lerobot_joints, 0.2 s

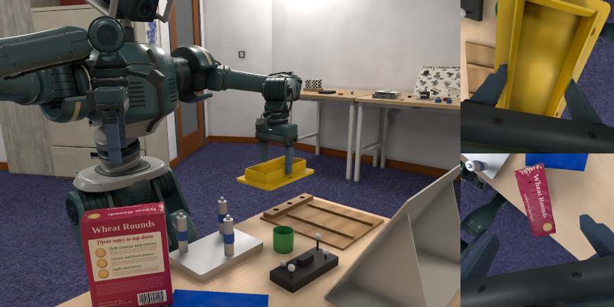R joints 105 65 -85 125 -74 101 9, 351 -251 1072, 0 0 -100, 80 -60 0, 110. L joints 73 52 -76 119 81 -95 -28, 393 199 938, 0 1 -100, -100 5 0, 74. Torso joints 403. Base. Camera 992 -625 1249, -66 70 -26, 73 68 -3
{"right_j1.pos": 104.9, "right_j2.pos": 64.7, "right_j3.pos": -85.4, "right_j4.pos": 124.8, "right_j5.pos": -74.3, "right_j6.pos": 101.0, "right_j7.pos": 8.8, "right_grip.pos": 100, "left_j1.pos": 73.2, "left_j2.pos": 51.8, "left_j3.pos": -76.4, "left_j4.pos": 118.7, "left_j5.pos": 80.7, "left_j6.pos": -95.4, "left_j7.pos": -27.8, "left_grip.pos": 67, "t1.pos": 402.6, "forward.pos": 0.0, "left.pos": 0.0, "turn_left.pos": 0.0}

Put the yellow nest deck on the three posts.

{"right_j1.pos": 104.7, "right_j2.pos": 64.9, "right_j3.pos": -85.6, "right_j4.pos": 124.9, "right_j5.pos": -74.5, "right_j6.pos": 100.8, "right_j7.pos": 8.8, "right_grip.pos": 100, "left_j1.pos": 73.9, "left_j2.pos": 44.0, "left_j3.pos": -78.0, "left_j4.pos": 119.4, "left_j5.pos": 80.1, "left_j6.pos": -96.4, "left_j7.pos": -19.5, "left_grip.pos": 58, "t1.pos": 404.3, "forward.pos": 0.0, "left.pos": 0.0, "turn_left.pos": 0.0}
